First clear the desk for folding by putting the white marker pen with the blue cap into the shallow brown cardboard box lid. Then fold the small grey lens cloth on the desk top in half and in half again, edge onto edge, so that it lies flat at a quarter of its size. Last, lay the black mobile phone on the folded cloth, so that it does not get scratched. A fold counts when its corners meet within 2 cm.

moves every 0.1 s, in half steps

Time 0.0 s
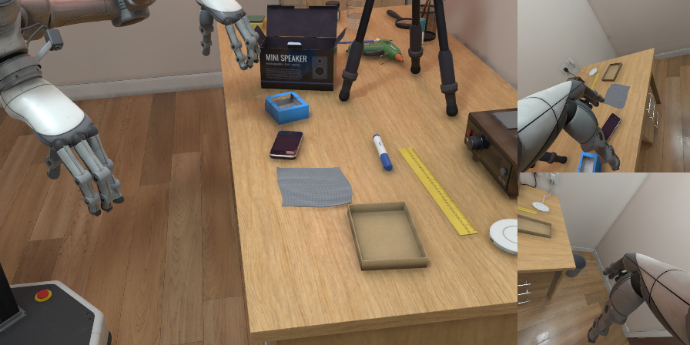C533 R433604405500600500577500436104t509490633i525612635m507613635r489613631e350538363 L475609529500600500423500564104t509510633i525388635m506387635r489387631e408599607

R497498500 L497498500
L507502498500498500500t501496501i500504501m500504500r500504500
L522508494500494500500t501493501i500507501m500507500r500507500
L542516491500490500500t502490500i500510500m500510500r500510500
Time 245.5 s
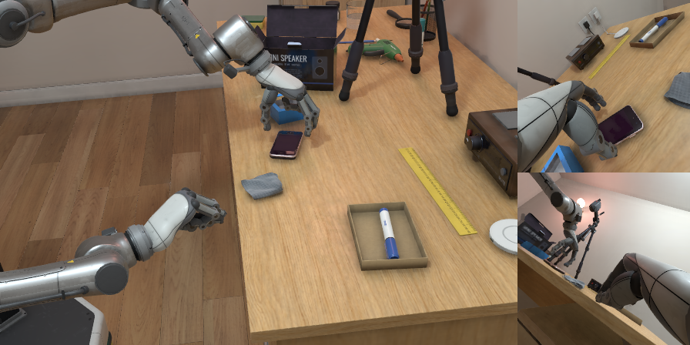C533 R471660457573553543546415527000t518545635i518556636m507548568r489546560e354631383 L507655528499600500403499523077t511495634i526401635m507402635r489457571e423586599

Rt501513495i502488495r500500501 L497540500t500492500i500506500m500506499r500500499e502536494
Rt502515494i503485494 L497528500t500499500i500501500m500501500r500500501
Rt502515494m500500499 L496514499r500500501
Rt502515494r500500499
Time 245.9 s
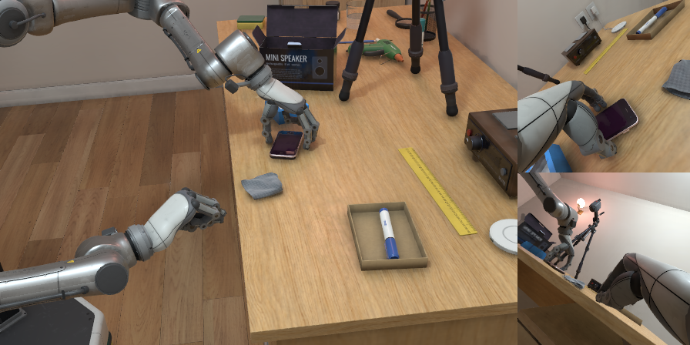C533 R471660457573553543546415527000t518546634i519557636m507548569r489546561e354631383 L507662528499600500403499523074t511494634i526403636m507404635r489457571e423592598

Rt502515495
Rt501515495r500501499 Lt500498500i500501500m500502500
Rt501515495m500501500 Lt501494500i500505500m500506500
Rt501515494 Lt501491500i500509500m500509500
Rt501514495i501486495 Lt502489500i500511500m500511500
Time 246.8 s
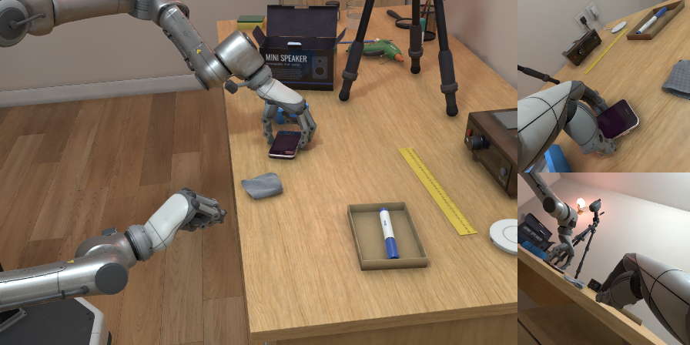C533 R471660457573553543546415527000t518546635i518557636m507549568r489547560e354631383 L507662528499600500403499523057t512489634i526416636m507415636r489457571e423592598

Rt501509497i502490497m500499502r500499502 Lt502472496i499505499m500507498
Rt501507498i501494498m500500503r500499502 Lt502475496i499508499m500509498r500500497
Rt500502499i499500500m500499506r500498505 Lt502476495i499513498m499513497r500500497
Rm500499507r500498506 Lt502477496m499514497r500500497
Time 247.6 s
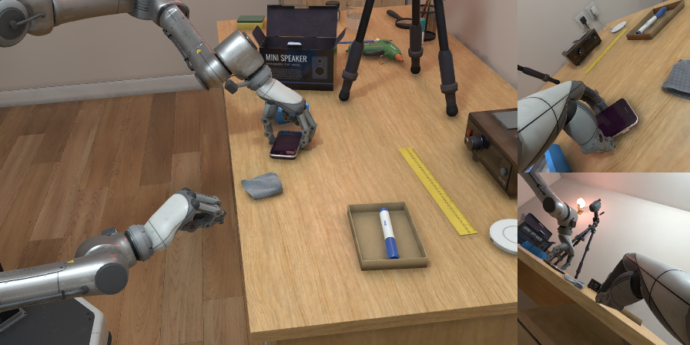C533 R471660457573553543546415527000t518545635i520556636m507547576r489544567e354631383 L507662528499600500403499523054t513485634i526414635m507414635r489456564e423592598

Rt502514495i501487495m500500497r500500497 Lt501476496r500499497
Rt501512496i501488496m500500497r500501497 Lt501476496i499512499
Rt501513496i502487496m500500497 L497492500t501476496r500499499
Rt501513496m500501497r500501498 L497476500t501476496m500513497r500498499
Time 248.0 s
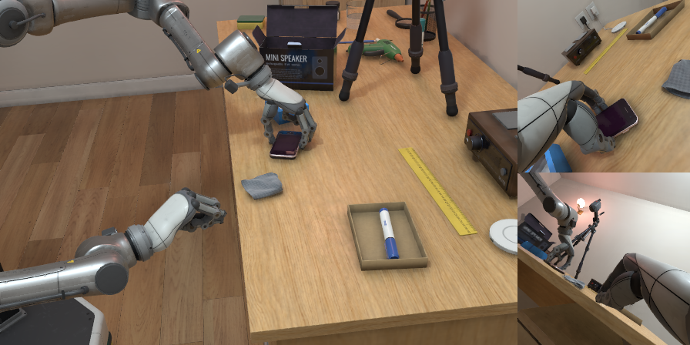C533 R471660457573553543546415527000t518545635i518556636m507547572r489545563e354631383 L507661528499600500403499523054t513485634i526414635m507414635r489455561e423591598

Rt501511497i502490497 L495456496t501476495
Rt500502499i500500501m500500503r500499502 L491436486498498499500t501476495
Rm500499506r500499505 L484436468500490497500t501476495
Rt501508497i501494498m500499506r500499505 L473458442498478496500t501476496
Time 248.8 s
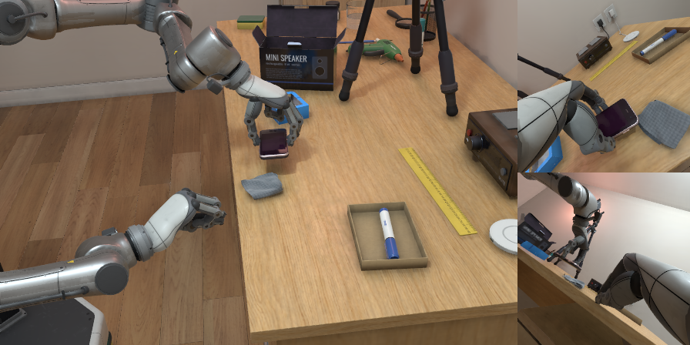C533 R471660457573553543546415527000t517544635i518555636m507547574r489544566e354631383 L498650507504600498400504495055t513485634i526414636m507414635r489453560e431601588

Rt501510497i501492498 L458508406498468493500t501475496
Rt501514496i502487496m500501500r501500500 L461508416498472496500t501475495e538574406
Rt501514495i502487495m500500497r500501497 L467506430498476496500t501475495e529556417
Rt501508498i501493498 L477504450500484497500t501475495
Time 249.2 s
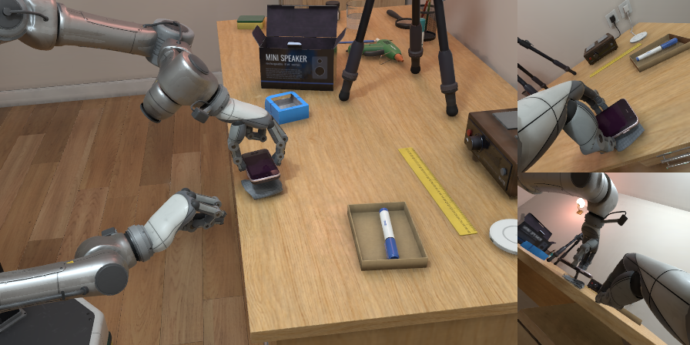C533 R471660457573553543546415527000t517545635i518556636m507548575r489544567e354631383 L491652489509600497404508474054t513485634i526414636m507414635r489453560e439617569

Rt501509497i501492497m500500498 L484502468500490500500t501475496
Rt501511496i502489496m500500499 Lt501476496
Rt501510497i502490497m500500499r500501499 L495498496t501476496
Rt501512496i502488496m500500498 Lt501475495
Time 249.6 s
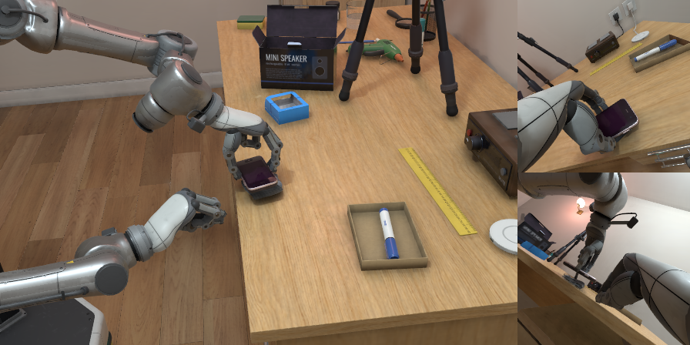C533 R471660457573553543546415527000t518545635i518556636m507547573r489545565e354631383 L489653485509600498405508469054t513485634i526414636m507414635r489453560e440620564

Rt501512496r500501498 Lt501475495
R497498500t501508497i501491497r500500499 Lt501475495
Rt501508498i501493498m500500501r500499501 Lt501476496
Rt501507498i501494498m500500502r500499502 Lt501476496
Rt501507498i501495499m500500504r500499503 Lt501476496
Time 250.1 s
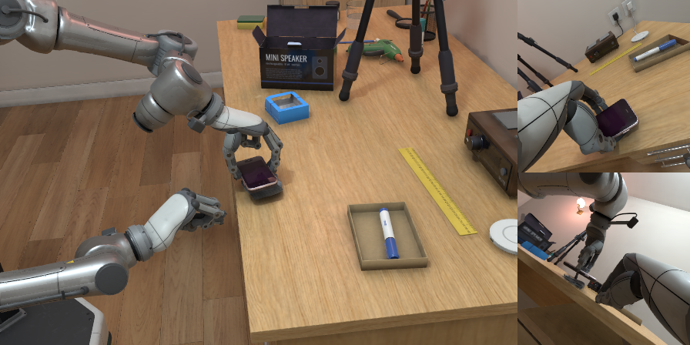C533 R471660457573553543546415527000t517544635i518556636m507547573r489544565e354631383 L489653485509600498405508470054t513485634i526414636m507414635r489453560e440620564

Rt501508497i501493498r500500503 Lt501476495
Rt501509497i501491497r500500501 Lt501475495
Rt501510497i501491497m500500499 Lt501475495
Rt501511496i502490496r500500498 Lt501476496
Rt501510497i502490497m500500498 Lt501476496
Rt501511497m500500498 Lt501476496
Rt501514495i502486495m500500497r500501498 Lt501476495
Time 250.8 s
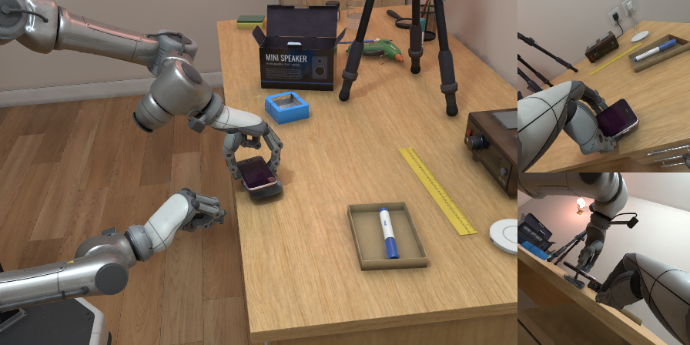C533 R471660457573553543546415527000t518545635i518556636m507547573r489544565e354631383 L489653485509600498405508470054t513485634i526414636m507414635r489453560e440620564

Rt501510497i501490497 L497498500t501475495
Rt501507498i501492498m500501500r501500500 L497508500t501475496
Rt501506498i501494498m500500502r500499502 L497518500t501476496
Rm500500504r500499503 L497520500t501476496
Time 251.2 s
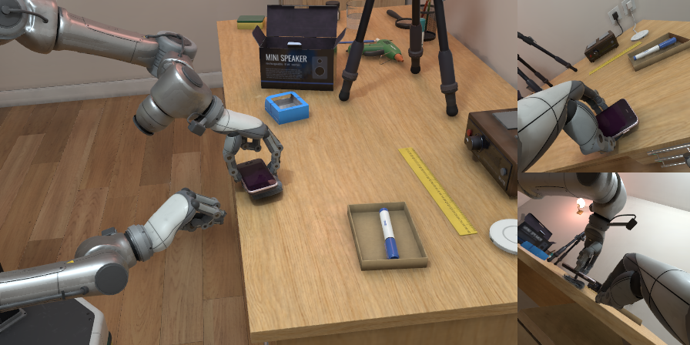C533 R471660457573553543546415527000t517544635i518556636m507548572r489545565e354631383 L489655485509600498405508470054t513485634i526414636m507414635r489453560e440621564

Rt501510497i501491497 L499516502t501475495
Rt501512496i502489496m500499500r500501500 L499510502t501475495
Rt501511496m500500498r500501498 L499508502t501475495
Rt501510497i502490497m500500497 L499506502t501476496
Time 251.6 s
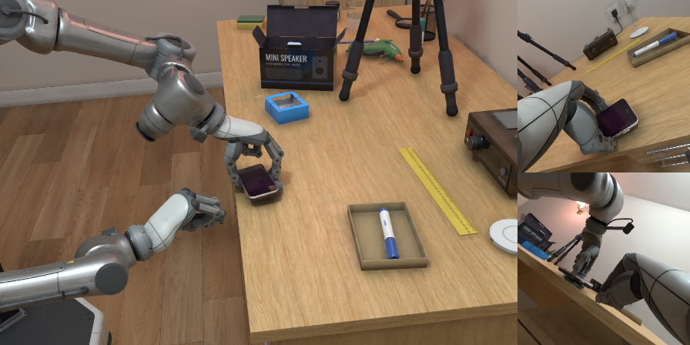C533 R471660457573553543546415527000t518545635i518556636m507547574r489545566e354631383 L489658486509600498405508470054t513485634i526414636m507414635r489453560e439622565

Rt501511496i502488496r500500498 L499504502t502475496i499513498m499514497
Rt501512496m500501498 L499502502t502475496
Rt501509497i501491497m500500499 Lt502474496
Rt501508498i501493498m500500501r500500501 Lt502474495
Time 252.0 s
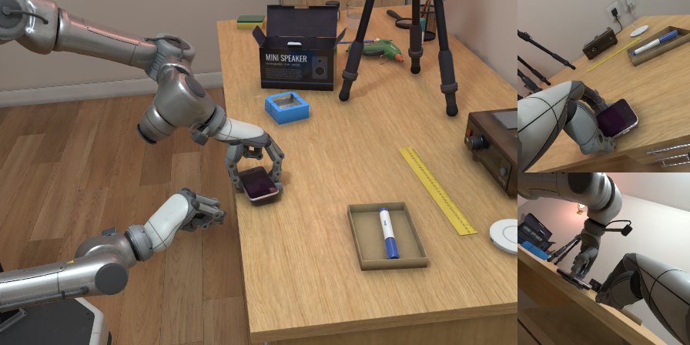C533 R471660457573553543546415527000t517545635i518556636m507548571r489545564e354631383 L489660486509600498405508470054t513485634i526415635m507415635r489453560e438623565

Rt501507498i501494498m500499503r500499502 Lt502474495
Rt501507498m500500504r500499503 Lt502474495
Rt501508497i501493497m500500503 Lt502474495
Rt501510497i501490497m500500501r500500501 Lt502474495
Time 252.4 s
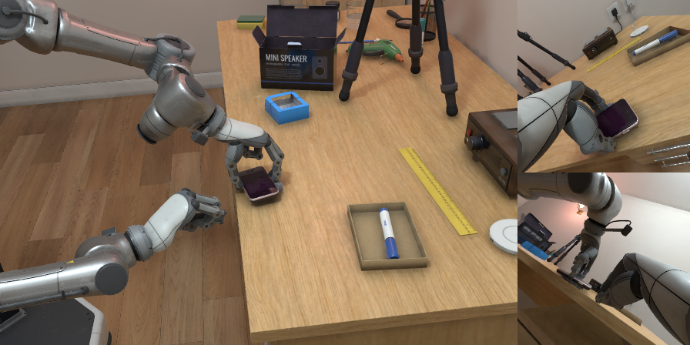C533 R471660457573553543546415527000t518545635i518557636m507547575r489544567e354631383 L489660486509600498405508470054t513485634i526415635m507415635r489453560e438623565

Rt501512496i501488496m500500498r500501499 Lt502474495
Rt501514495i502485495m500500497r500501497 Lt502474495
Rt501509497i502490497m500500497 Lt502474495
Rt501508497i501492497m500500499r500500499 Lt502474495
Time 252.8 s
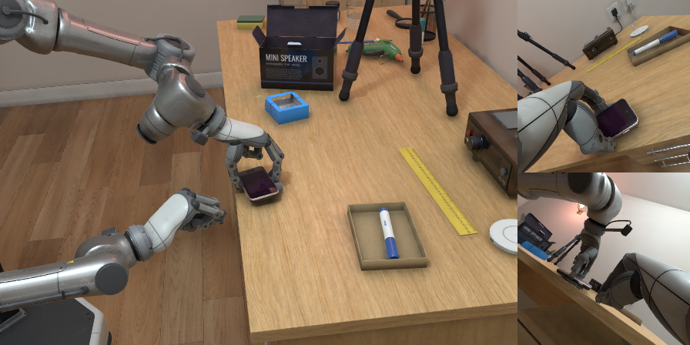C533 R471660457573553543546415527000t517545635i518556636m507547572r489545564e354631383 L489660486509600498405508470054t513485634i526415635m507415635r489453560e438623565

Rt501508497m500500501r500500501 Lt502474495
Rt500504499i500497499m500500502r500499502 Lt502474495
Rt501503499i500501500m500500504r500499504 Lt502474495
Rm500500505r500499504 Lt502474495
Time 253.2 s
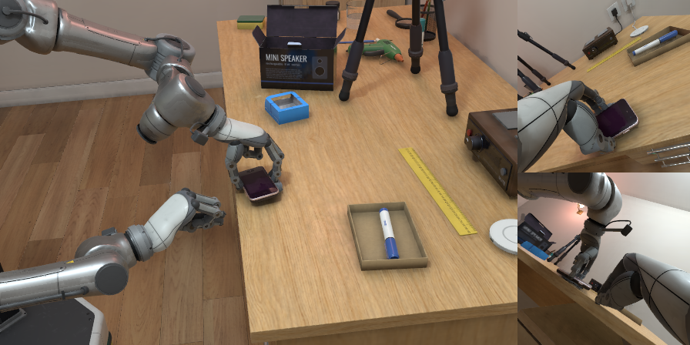C533 R471660457573553543546415527000t517542635i518554635m507547575r489544567e354631383 L489660486509600498405508470054t513485634i526415635m507415635r489453560e438623565

Rr500499504 Lt502474495
Rm500500503 Lt502474495
Rm500500502r500500502 Lt502474495
Lt502474495
Lt502474495
Lt502474495
Lt502474495
Lt502478497i499510499m500510498r500501502
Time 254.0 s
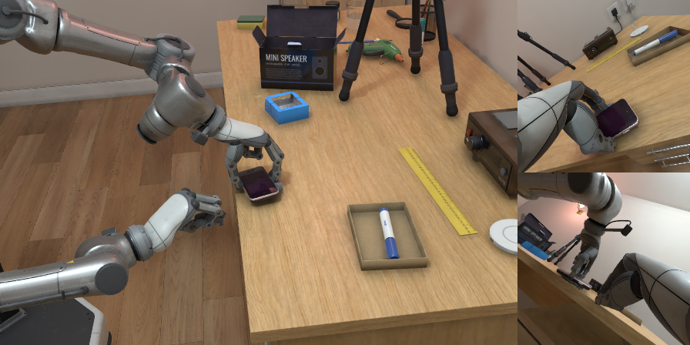C533 R471660457573553543546415527000t517542635i518554635m507547580r489544571e354631383 L489660486509600498405508470054t513485634i526415635m507415635r489453560e438623565

Lt500491499i499502500m500502499r500503506
Lt499503500i500494500m500495500r500502507
Lt499506500i500493500m500493500r500501506
Lt499507500i500493500m500494500r500501506
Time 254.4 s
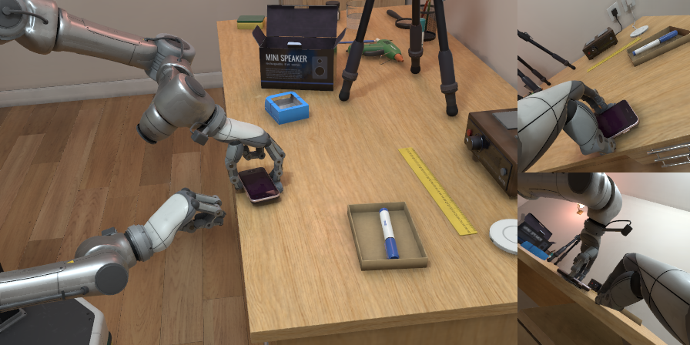C533 R471660457573553543546415527000t517542635i518554635m507547580r489544571e354631383 L489659486509600498405508470061t512487634i526410636m507410635r489455567e438623565

Lt499504500i500497500
Lm500499500
hold
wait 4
L497482500
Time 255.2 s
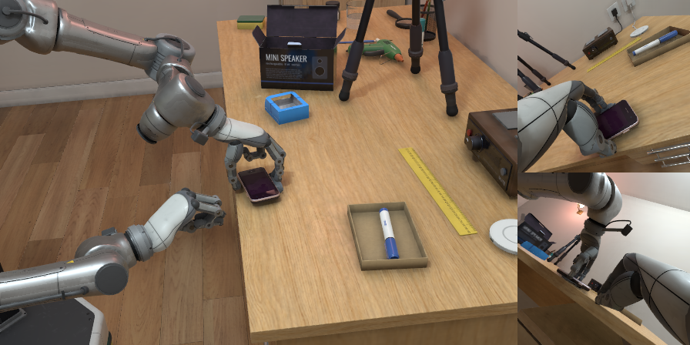C533 R471660457573553543546415527000t517542635i518555635m507547580r489544571e354631383 L489659486509600498405508470068t512491634i526407636m507407635r489457571e438623565

L497466500
L496456499e513480500
L496450502
L492446507500502500500
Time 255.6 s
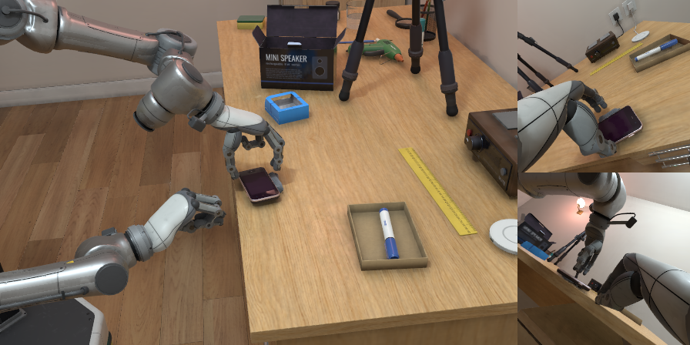C533 R471660457573553543546415527000t517542635i518555635m507547580r489544571e354631383 L489653486509600498405508470068t512491634i526407636m507407635r489457571e440619565

L485444514500504503500e508468513
L476438525502508507500e510434533
L468434536503512510500e507402550
L467436538503512510500e502394551
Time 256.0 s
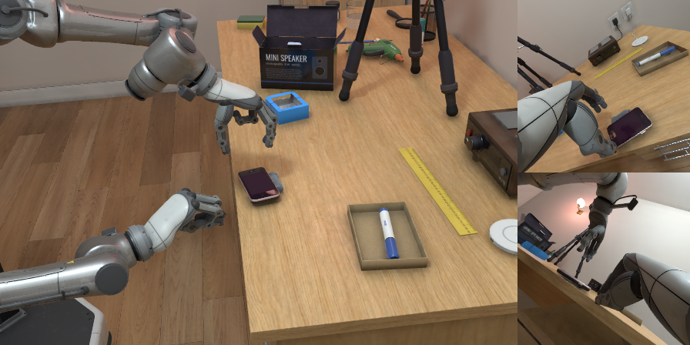C533 R471660457573553543546415527000t517542635i518555635m507547580r489544571e354631383 L485639491505600498403505475068t512491634i526407636m507407635r489457571e442605572

L468444533503510510500e494414545
L476458525502508507500e491448528
L484472515502506507500
L490486507
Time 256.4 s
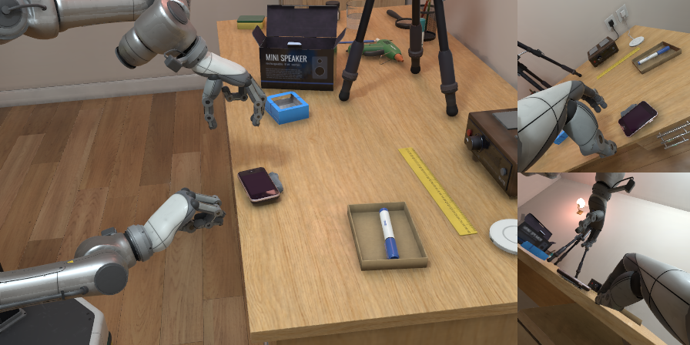C533 R471660457573553543546415527000t517542635i518555635m507547580r489544571e354631383 L479630497500600500402500481068t512491634i526407636m507407635r489457571e440592580

hold
hold
hold
hold
hold
hold
hold
L497496500
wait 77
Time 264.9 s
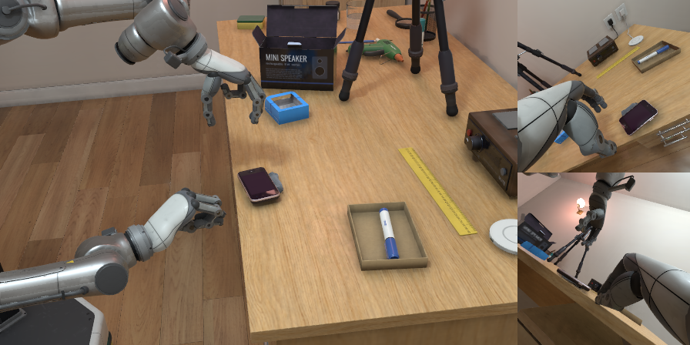C533 R471660457573553543546415527000t517542635i518555635m507547580r489544571e354631383 L479629497499600500402499482068t512491634i526407636m507407635r489457571e440591580

R492486491498502503500t501503499i500501500
R484470481495502506500t499496500i499509502
R477454468494504511500t498486500i498519502
R473442460493506512500t497481499i498523501
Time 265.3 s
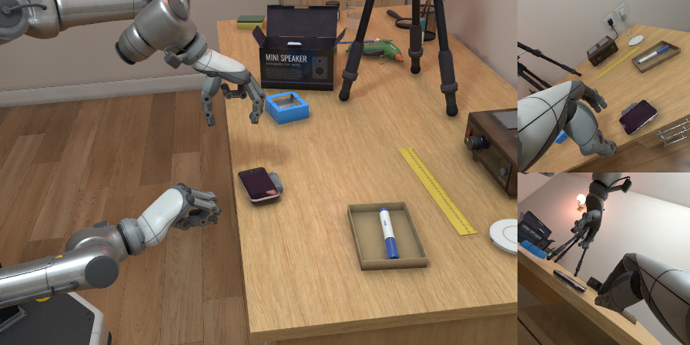C533 R469655453571558540551418528000t516538635i517561637m507547580r489544571e351628377 L479629497499600500402499482068t512491634i526407636m507407635r489457571e440591580

R471440458493506512500i498521500
R473444462493504512500t499492499i500509498
R479456472494504511500
R486468479i500499499
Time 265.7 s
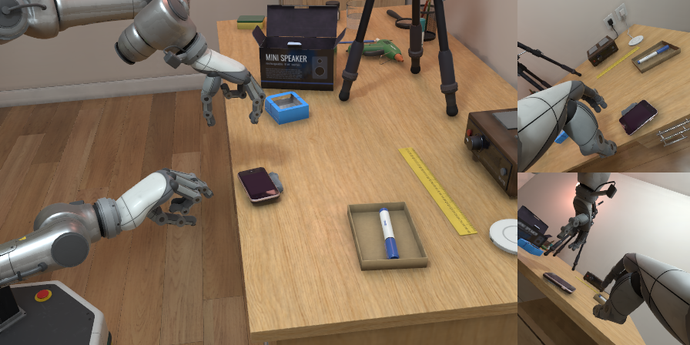C533 R464644444567566534559425530024t514523634i517578636m507547580r489544571e346624368 L479629497499600500402499482068t512491634i526407636m507407635r489457571e440591580

R492484491498502503500
R495494496499500502500
R497498500
hold
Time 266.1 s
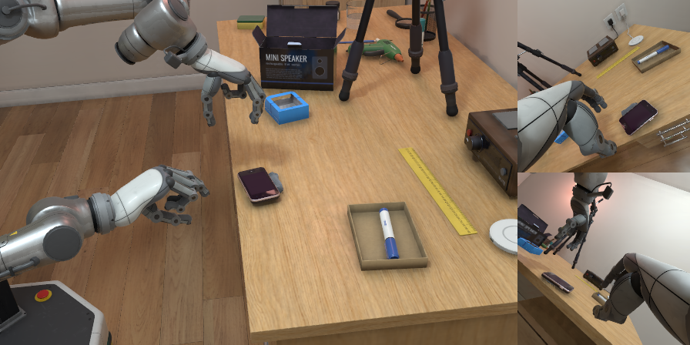C533 R463643443566567533560426530024t514523634i516579636m507547580r489544571e346622367 L479629497499600500402499482068t512491634i526407636m507407635r489457571e440591580

hold
hold
hold
hold
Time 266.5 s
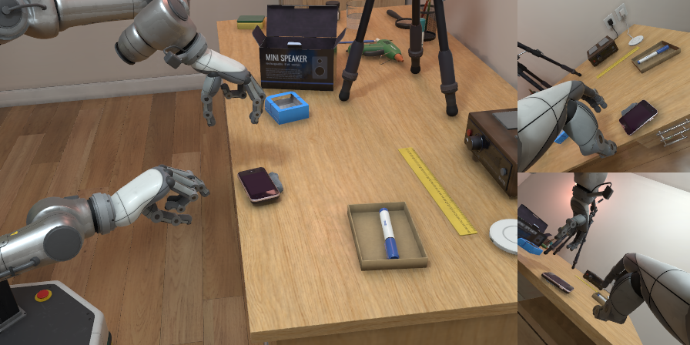C533 R463643443566567533560426530024t514523634i516579636m507547580r489544571e346622367 L479629497499600500402499482068t512491634i526407636m507407635r489457571e440591580

hold
hold
hold
hold
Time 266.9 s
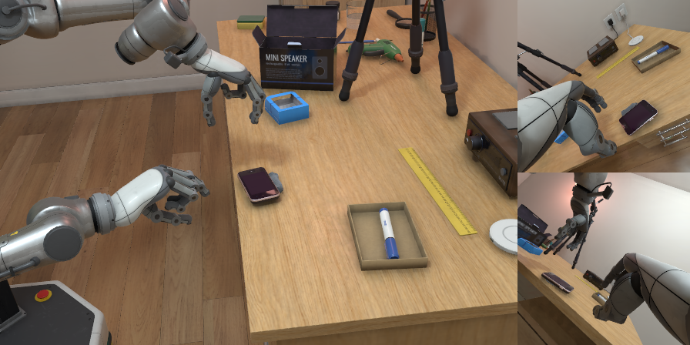C533 R463643443566567533560426530024t514523634i516579636m507547580r489544571e346622367 L479629497499600500402499482068t512491634i526407636m507407635r489457571e440591580

done
